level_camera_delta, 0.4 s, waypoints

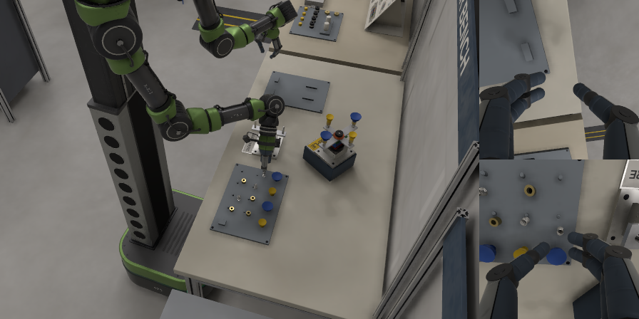R 102 1291 1075, -1 100 0, 15 0 99, 23, tips 0 -21 146, 12 19 147, -12 19 147. L 134 1253 1691, -1 100 0, -83 -1 55, 36, tips 0 27 145, 12 -26 147, -12 -26 146. Base. Camera 1374, 1 76 65, 100 -1 0

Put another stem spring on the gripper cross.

R499557499500507499500t500500500i500500500m500500500 L500500500500500500499t500500500i500500500m500500500 B500500500
